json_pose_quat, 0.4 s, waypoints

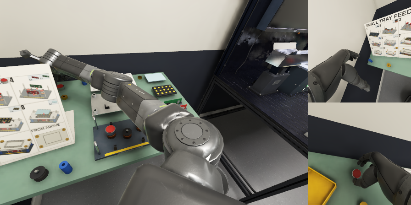R 756 -434 46, 32 18 -93, 49 -87 0, 48, tips 15 15 124, 24 78 125, 7 78 125, -10 40 66, -22 39 59. L 500 125 314, 0 0 -100, -100 0 0, 96, tips 15 12 123, 21 -106 124, 4 -106 125, -13 -107 122, -28 -104 102. Base. Head -67 40. Camera 86 -79 488, 22 -71 -67, -91 -39 11
{"right": {"position": [0.756, -0.434, 0.046], "rotation": [0.049, -0.950, -0.247, -0.183], "gripper": 0.048, "thumb": [0.015, 0.015, 0.124], "index": [0.024, 0.078, 0.125], "middle": [0.007, 0.078, 0.125], "ring": [-0.010, 0.040, 0.066], "little": [-0.022, 0.039, 0.059]}, "left": {"position": [0.500, 0.125, 0.314], "rotation": [0.001, 0.707, -0.707, -0.001], "gripper": 0.096, "thumb": [0.015, 0.012, 0.123], "index": [0.021, -0.106, 0.124], "middle": [0.004, -0.106, 0.125], "ring": [-0.013, -0.107, 0.122], "little": [-0.028, -0.104, 0.102]}, "base": [0.000, 0.000, 0.000], "head": [-1.172, 0.694]}

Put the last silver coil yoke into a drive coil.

{"right": {"position": [0.756, -0.433, 0.020], "rotation": [0.050, -0.950, -0.247, -0.182], "gripper": 0.033, "thumb": [0.015, 0.023, 0.124], "index": [0.024, 0.070, 0.125], "middle": [0.007, 0.069, 0.125], "little": [-0.021, 0.039, 0.059]}, "left": {"position": [0.501, 0.125, 0.314]}}
